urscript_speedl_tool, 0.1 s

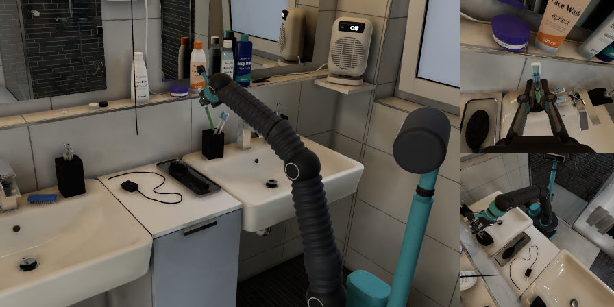R -73 501 1604, -25 50 83, 82 -34 46, 10. Camera 749, 2 41 91, 100 -4 0

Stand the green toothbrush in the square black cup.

speedl(in_tool([-0.004, -0.001, 0.029, 0.00, 0.00, 0.00]), a=5)
rq_move(240)
